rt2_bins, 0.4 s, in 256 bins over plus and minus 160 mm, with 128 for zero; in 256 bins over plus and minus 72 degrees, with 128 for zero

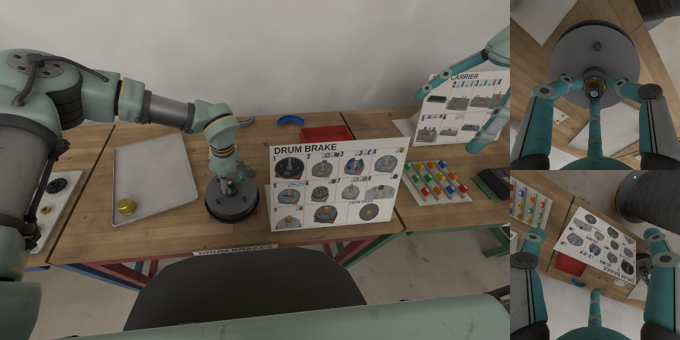R 363 -406 458, 0 0 -100, 0 100 0, 142, tips 0 -82 147, 71 41 147, -71 41 147. L 473 39 146, 0 -1 -100, -98 19 -1, 40, tips 0 28 146, 24 -14 147, -24 -14 146. Base. Head -5 52. Camera 101 -9 681, 61 -5 -79, -9 -100 0

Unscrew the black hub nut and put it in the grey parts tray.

0 128 128 128 128 128 128 0 128 128 128 128 128 128 128 128 128 128 128 128 128 128 128 208 128 123 128 122 132 128 133 131 128 128 128 128 128 128
